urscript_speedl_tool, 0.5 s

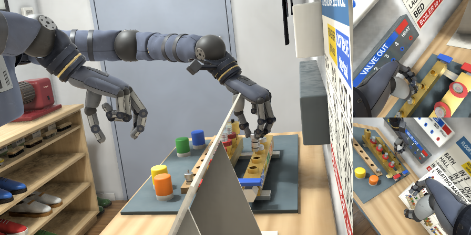R -136 185 794, 1 100 0, 100 -1 8, 46, tips 15 16 124, 24 77 125, 6 77 125, -10 40 66, -21 39 59. L 143 272 990, -1 100 0, -79 -1 61, 12, tips 15 -33 124, 23 -58 125, 6 -61 125, -10 -43 56, -22 -42 51. Base. Camera 399, -3 21 98, 99 14 0

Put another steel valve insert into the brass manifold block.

speedl(in_tool([0.000, 0.000, 0.000, 0.00, 0.00, 0.00]), a=5) # right
rq_move(135) # right
set_thumb([0.000, 0.000, 0.000]) # right
set_index([0.000, 0.000, 0.000]) # right
set_middle([0.000, 0.000, 0.000]) # right
set_ring([0.000, 0.000, 0.000]) # right
set_little([0.000, 0.000, 0.000]) # right
speedl(in_tool([0.001, -0.003, 0.021, 0.00, 0.01, -0.01]), a=5) # left
rq_move(255) # left
set_thumb([0.000, 0.000, 0.000]) # left
set_index([0.000, 0.000, 0.000]) # left
set_middle([0.000, 0.000, 0.000]) # left
set_ring([0.000, 0.000, 0.000]) # left
set_little([0.000, 0.000, 0.000]) # left
set_base([0.000, 0.000, 0.000])
